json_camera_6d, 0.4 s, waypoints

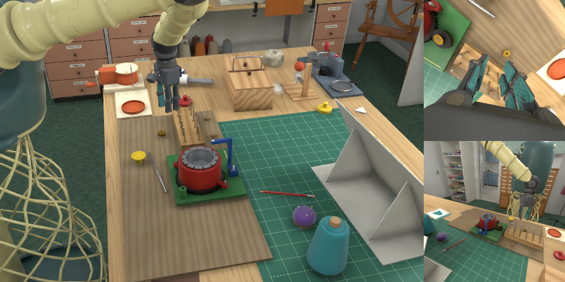R -149 -130 1476, 0 81 58, -57 -48 67, 35. Base. Camera 919, 0 -81 -58
{"arm": {"position": [-0.149, -0.130, 1.476], "rotation": [-0.823, 0.327, -0.464, -0.568, -0.479, 0.670], "gripper": 0.035}, "base": [0.000, 0.000, 0.000]}

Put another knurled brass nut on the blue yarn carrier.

{"arm": {"position": [-0.169, -0.118, 1.522], "rotation": [-0.902, 0.246, -0.356, -0.433, -0.530, 0.729], "gripper": 0.035}, "base": [0.000, 0.000, 0.000]}
